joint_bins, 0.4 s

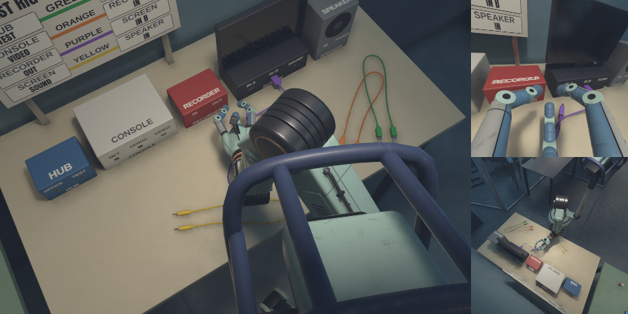R joints -10 26 139 42 -74 107, 488 -73 106, 83 -51 -23, -56 -75 -36, 28, tips 0 -21 147, 19 11 147, -19 11 147. Torso joints 230. Base. Camera 11 304 1113, 34 -26 -90, -65 -76 -2

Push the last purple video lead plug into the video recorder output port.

120 113 121 172 159 181 50 128 128 128 128 128 128 128 128 128 128 128 128 128
